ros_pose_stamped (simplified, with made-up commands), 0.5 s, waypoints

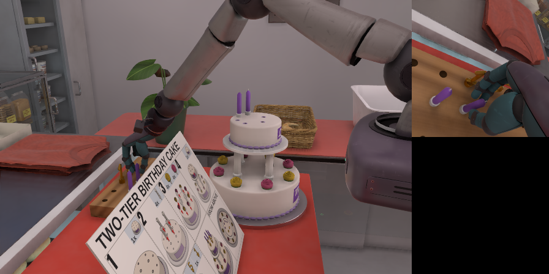R 732 -44 86, 0 0 -100, 100 0 0, 15, tips 15 32 124, 23 62 125, 7 62 125, -10 41 66, -21 39 60. Base. Camera 107 727 539, 43 -83 -35, -89 -45 -2
pose: {position: {x: 0.7320, y: -0.0439, z: 0.0863}, orientation: {x: 0.707, y: 0.708, z: 0.001, w: 0.001}}
gripper: {position: 0.0147}
thumb: {thumb_x: 0.0149, thumb_y: 0.0318, thumb_z: 0.1241}
index: {index_x: 0.0234, index_y: 0.0615, index_z: 0.1252}
middle: {middle_x: 0.0065, middle_y: 0.0615, middle_z: 0.1249}
ring: {ring_x: -0.0096, ring_y: 0.0406, ring_z: 0.0659}
little: {little_x: -0.0215, little_y: 0.0392, little_z: 0.0596}
base: {forward: 0.0000, left: 0.0000, turn_left: 0.000}

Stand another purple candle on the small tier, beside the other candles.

gripper: {position: 0.0022}
thumb: {thumb_x: 0.0150, thumb_y: 0.0358, thumb_z: 0.1241}
index: {index_x: 0.0234, index_y: 0.0546, index_z: 0.1252}
middle: {middle_x: 0.0065, middle_y: 0.0538, middle_z: 0.1249}
ring: {ring_x: -0.0096, ring_y: 0.0404, ring_z: 0.0656}
little: {little_x: -0.0214, little_y: 0.0391, little_z: 0.0594}
